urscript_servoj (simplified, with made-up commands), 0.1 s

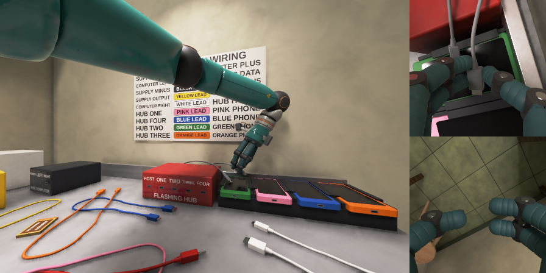R joints 99 129 -74 108 112 -90 -80, 328 -538 182, 0 0 -100, 9 100 0, 20, tips 0 -19 129, 12 18 130, -12 18 130. L joints 121 45 -103 60 -77 103 38, 580 256 90, -26 41 -87, 97 10 -24, 9, tips 0 12 145, 12 -13 146, -12 -16 147. Torso joints 408. Base. Head 40 0. Camera 168 58 189, 77 64 0, 64 -77 0
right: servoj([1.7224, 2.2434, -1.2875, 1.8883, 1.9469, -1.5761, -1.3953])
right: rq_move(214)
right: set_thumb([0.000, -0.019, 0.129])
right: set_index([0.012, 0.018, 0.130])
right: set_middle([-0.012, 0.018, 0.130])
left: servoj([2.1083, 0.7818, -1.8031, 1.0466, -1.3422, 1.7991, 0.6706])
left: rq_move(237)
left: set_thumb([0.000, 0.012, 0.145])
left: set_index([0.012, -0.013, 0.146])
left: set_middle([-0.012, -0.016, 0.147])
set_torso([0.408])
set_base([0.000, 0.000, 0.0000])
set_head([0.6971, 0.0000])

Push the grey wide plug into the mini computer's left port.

right: servoj([1.7226, 2.2442, -1.2871, 1.8898, 1.9470, -1.5762, -1.3944])
left: servoj([2.1482, 0.8812, -1.7688, 1.1547, -1.3132, 1.7820, 0.7393])
left: rq_move(255)
left: set_thumb([0.000, -0.004, 0.138])
left: set_index([0.012, -0.002, 0.142])
left: set_middle([-0.012, -0.002, 0.142])
set_base([0.000, 0.000, 0.0002])
